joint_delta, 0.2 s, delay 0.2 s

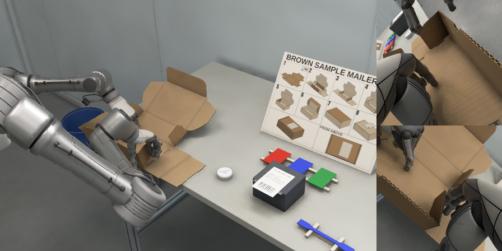R joints 24 41 -63 119 8 -76 68, 505 -138 849, -6 -1 -100, 99 15 -6, 76, tips 11 5 134, 24 99 135, 7 96 135, -11 97 131. L joints 36 28 -51 91 65 -59 -41, 592 44 817, 9 -1 -100, -3 100 -1, 55, tips 11 -1 133, 14 -98 135, 7 -47 79, -10 -44 70. Torso joints 832. Base. Camera -249 -1177 1846, 56 60 -57, 69 -72 -8

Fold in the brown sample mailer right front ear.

R528439504485528406532482t502510500i501491500m500491500r500491500 L497496496485505504488497t500497500i503500501m500500500r500500500 T499 B500500500
